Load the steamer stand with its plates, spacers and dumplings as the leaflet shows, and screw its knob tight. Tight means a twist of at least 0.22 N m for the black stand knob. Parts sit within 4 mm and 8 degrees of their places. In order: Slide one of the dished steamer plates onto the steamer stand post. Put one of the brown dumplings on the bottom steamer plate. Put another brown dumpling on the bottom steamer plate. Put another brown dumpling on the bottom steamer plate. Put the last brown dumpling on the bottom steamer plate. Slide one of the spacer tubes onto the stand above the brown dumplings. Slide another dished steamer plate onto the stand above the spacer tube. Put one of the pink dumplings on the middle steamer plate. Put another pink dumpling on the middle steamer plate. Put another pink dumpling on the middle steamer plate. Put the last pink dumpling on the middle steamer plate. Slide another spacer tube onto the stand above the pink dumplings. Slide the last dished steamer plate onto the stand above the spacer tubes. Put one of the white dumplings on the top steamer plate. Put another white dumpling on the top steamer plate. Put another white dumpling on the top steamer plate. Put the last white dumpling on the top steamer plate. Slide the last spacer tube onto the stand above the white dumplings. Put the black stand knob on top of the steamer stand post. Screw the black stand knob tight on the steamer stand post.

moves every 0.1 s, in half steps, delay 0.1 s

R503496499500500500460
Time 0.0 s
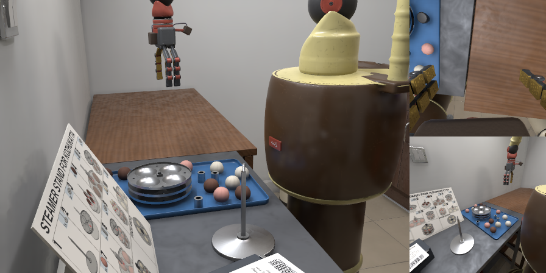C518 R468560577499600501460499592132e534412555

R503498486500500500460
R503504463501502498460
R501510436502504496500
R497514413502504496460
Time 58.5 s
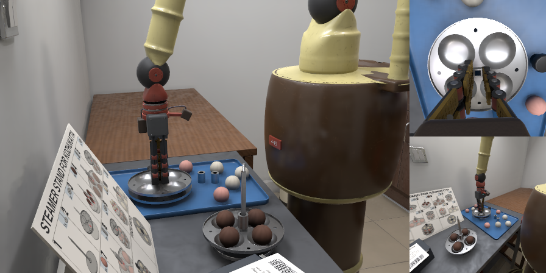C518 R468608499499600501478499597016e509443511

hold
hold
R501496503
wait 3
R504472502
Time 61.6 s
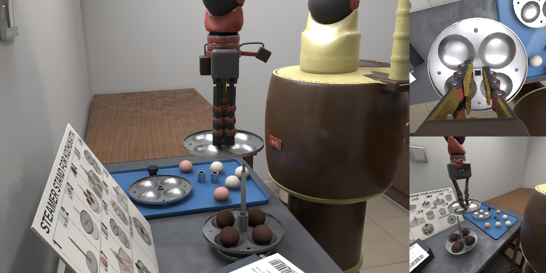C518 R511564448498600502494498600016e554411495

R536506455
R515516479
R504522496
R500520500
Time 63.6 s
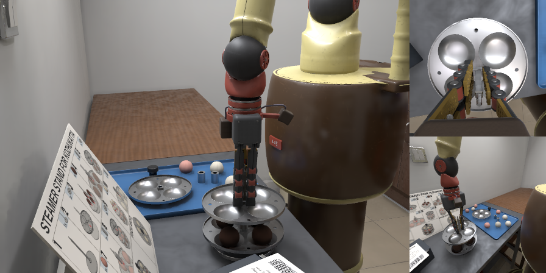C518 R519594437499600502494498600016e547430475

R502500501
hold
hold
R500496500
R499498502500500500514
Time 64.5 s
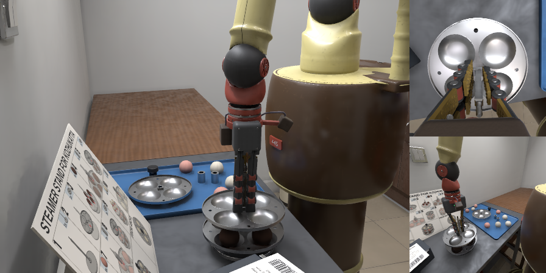C518 R519596437499600501493498600018e546432474

hold
R503492504
R501472503
R499448502500500500527
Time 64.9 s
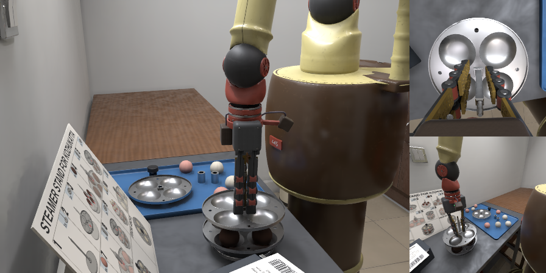C518 R519596437499600501494499600027e546432474

R501420503
R504404504
R503396504
R501404507
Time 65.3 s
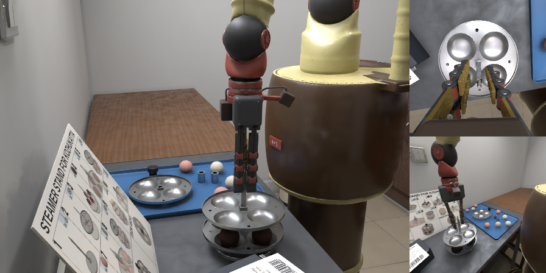C518 R519581437498600501494499600027e551422481

R494426526
R487450552
R481478582501502498500
R480502597
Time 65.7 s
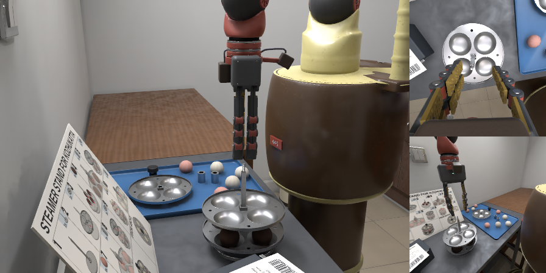C518 R518566442498600501494499600054e556412492

R484532602
R490554596
R492570588
R490576582
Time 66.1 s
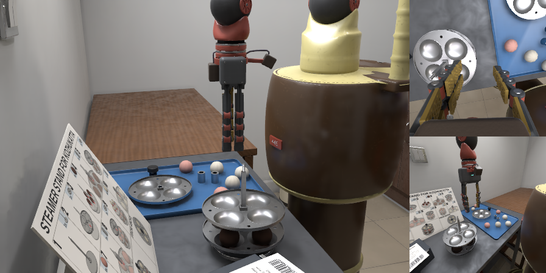C518 R514571462499600500494500600054e552412499

R489578580
R488578577
R489580571
R493578559
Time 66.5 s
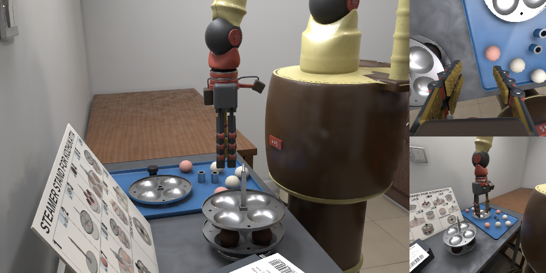C518 R511588478500600501494499600054e540421500

R498568539
R499552520
R501528507
hold
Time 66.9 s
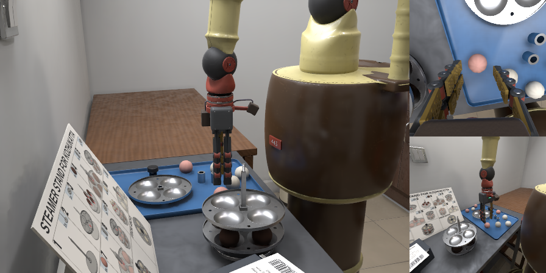C518 R509602486500600501494499600054e530432499

hold
hold
R499518502498500499500
R498538499
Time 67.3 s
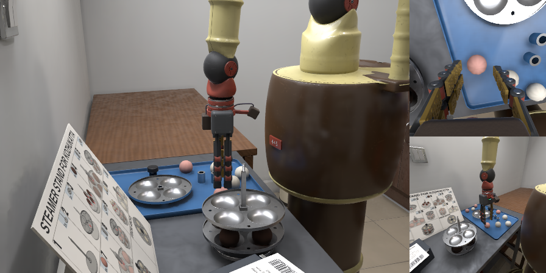C518 R509604487499600501494499600054e529433499

R500542500
R500532500500500500481
R503518504
R503504504499500502500
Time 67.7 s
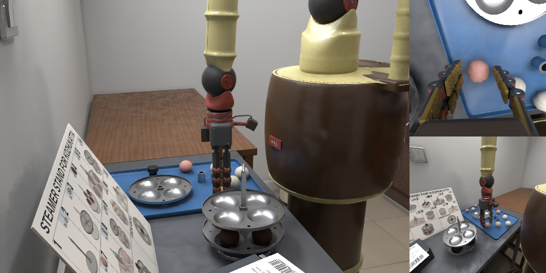C518 R509612486500600501494499600054e525440496

hold
hold
hold
hold
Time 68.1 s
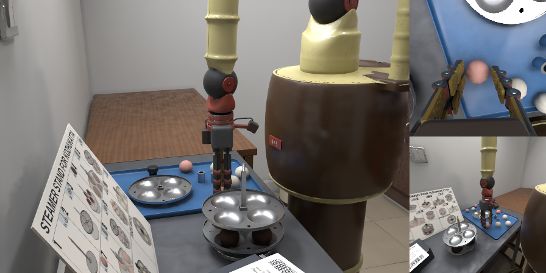C518 R509613486499600501494499600042e524441496

hold
hold
R502476501500500500495
R502450496
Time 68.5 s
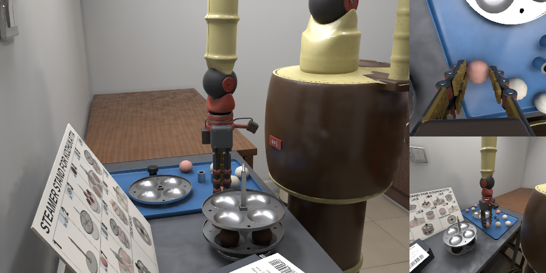C518 R509612486500600501494499600039e524441496

R501426480500502500500
R500416460500504500500
R500416437500506500500
R498422420
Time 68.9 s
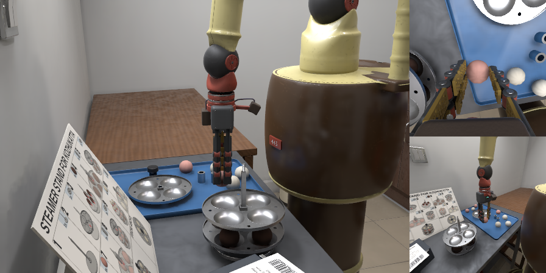C518 R509597480498600501496499600039e533429497

R500432411499504497500
R503442405499506497500
R503468401499506497500
R502498403498506499500
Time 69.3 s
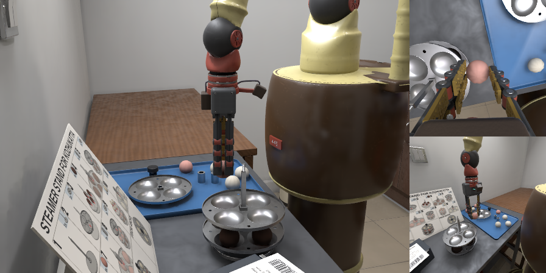C518 R509584461499600501500499600039e543421493

R501528422498504499500
R502544447498502499500
R502542474
R501530494
